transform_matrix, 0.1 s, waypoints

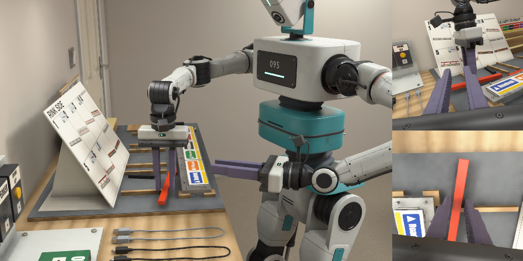R 553 75 43, 0 0 -100, 86 -51 0, 26. L 465 213 130, 70 -72 0, -72 -70 0, 24. Base. Camera 972 1128 531, -42 -86 -28, -90 44 -1
right matrix: 0.511 0.860 0.003 0.553 0.860 -0.511 0.004 0.075 0.005 0.000 -1.000 0.043; gripper: 0.026
left matrix: -0.001 -0.716 0.698 0.465 0.004 -0.698 -0.716 0.213 1.000 0.002 0.003 0.130; gripper: 0.024
base: 0.000 0.000 0.000

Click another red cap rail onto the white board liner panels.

right matrix: 0.510 0.860 0.003 0.553 0.860 -0.510 0.005 0.075 0.006 0.000 -1.000 0.044; gripper: 0.000
left matrix: 0.000 -0.720 0.694 0.465 -0.006 -0.694 -0.720 0.213 1.000 -0.004 -0.005 0.130
